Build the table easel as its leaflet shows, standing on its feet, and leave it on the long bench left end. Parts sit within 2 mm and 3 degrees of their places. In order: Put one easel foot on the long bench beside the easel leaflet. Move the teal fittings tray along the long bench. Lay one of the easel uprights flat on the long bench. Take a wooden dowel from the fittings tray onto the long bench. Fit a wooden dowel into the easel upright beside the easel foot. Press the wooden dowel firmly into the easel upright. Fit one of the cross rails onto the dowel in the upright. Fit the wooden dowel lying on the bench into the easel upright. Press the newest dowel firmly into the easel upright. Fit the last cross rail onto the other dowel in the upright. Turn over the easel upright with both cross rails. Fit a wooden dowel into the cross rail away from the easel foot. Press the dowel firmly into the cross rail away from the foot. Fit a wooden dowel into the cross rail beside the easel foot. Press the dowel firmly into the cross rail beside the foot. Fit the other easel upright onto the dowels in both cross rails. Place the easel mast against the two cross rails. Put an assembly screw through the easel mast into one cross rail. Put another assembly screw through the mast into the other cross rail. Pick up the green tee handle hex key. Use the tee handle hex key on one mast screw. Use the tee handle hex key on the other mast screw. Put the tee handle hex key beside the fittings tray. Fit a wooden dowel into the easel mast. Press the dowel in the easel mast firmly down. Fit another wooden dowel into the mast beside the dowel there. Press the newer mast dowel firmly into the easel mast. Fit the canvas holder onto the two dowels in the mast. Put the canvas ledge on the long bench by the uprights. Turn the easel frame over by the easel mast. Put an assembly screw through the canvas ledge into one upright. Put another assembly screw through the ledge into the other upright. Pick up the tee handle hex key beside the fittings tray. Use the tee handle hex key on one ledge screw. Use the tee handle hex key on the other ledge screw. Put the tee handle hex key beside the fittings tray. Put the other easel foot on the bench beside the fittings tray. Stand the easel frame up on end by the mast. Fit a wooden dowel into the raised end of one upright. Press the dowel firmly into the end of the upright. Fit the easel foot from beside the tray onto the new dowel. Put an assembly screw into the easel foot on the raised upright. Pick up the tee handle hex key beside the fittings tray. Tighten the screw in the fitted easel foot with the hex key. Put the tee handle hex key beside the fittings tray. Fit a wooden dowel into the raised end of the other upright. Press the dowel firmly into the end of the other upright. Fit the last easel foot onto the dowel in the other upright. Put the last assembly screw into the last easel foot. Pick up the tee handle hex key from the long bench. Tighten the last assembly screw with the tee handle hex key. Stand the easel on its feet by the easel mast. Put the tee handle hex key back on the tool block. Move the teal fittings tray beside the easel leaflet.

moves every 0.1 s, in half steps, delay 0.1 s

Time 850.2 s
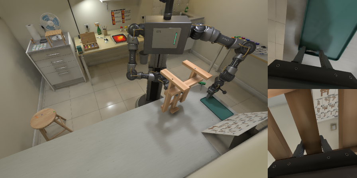C546 R588679405550499413587500550048e492684474 L685740445500600499411499454047e714619468

hold
L500502500
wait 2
L500500500500500500487
hold
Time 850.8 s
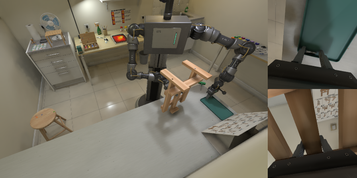C546 R588679405550499413587500550048e492684474 L685741445500600499411499454047e713620467

hold
hold
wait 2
L501502496
L501502494
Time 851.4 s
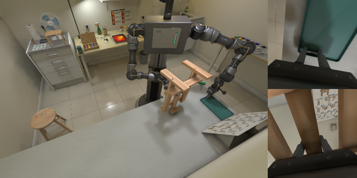C546 R588679405550499413587500550048e492684474 L685741445500600499411499454035e714619467

L504502489
L506502487
L506500487
L506500491
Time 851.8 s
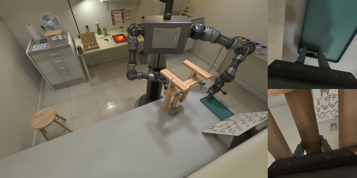C546 R588679405550499413587500550048e492684474 L686741443500600499411499454035e713620467

hold
hold
hold
L500500500500500500509
hold
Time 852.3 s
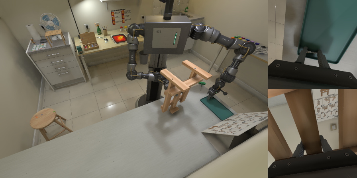C546 R588679405550499413587500550048e492684474 L687740442500600499411499454035e713619467

hold
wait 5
L500494500
L500486500
L500474500502496502500
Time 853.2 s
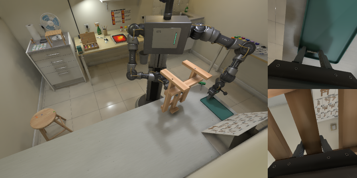C546 R588679405550499413587500550048e492684474 L687740442500600499411499455044e713619467

L500468498501486504500
L500472500504468511500
L500482502507448518500
L499490504508432522500
